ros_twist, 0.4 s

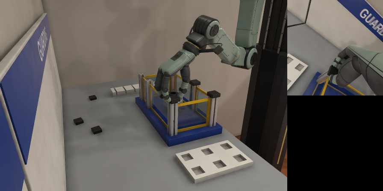R 473 171 195, 2 0 -100, 100 9 2, 31, tips 18 31 148, 27 80 150, 6 82 150, -16 75 145. Base. Camera 742 873 532, -20 -89 -41, -97 23 -4

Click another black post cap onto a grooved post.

twist: {linear: {x: 0.002, y: 0.000, z: -0.007}, angular: {x: -0.11, y: -0.04, z: -0.02}}
gripper: {position: 0.016}
thumb: {thumb_x: 0.002, thumb_y: 0.000, thumb_z: 0.000}
index: {index_x: 0.000, index_y: 0.000, index_z: 0.000}
middle: {middle_x: 0.000, middle_y: 0.000, middle_z: 0.000}
ring: {ring_x: 0.000, ring_y: 0.000, ring_z: 0.000}
cmd_vel: {linear: {x: 0.000, y: 0.000}, angular: {z: 0.000}}
